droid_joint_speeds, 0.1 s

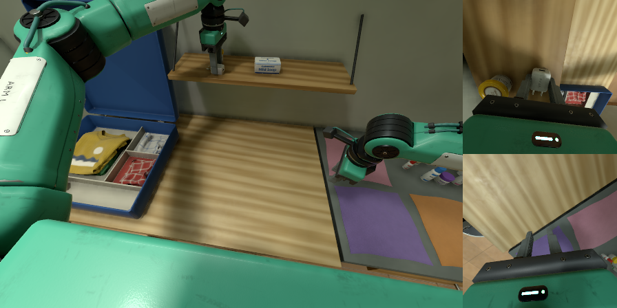R joints 106 62 -113 133 80 -75 4, 455 -265 191, 18 0 -98, 91 -38 16, 30. L joints 105 22 -95 62 100 -95 -58, 741 157 358, 3 0 -100, -99 14 -3, 35. Torso joints 643. Base. Head 9 52. Camera 131 10 647, 61 9 -79, 15 -99 0

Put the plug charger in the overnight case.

[0.00, 0.00, 0.00, 0.00, 0.00, 0.00, 0.00, 0.73, 0.04, -0.01, 0.03, -0.02, 0.01, -0.06, 0.00, 0.71, 0.001, 0.000, 0.000, 0.00, 0.00, 0.00]
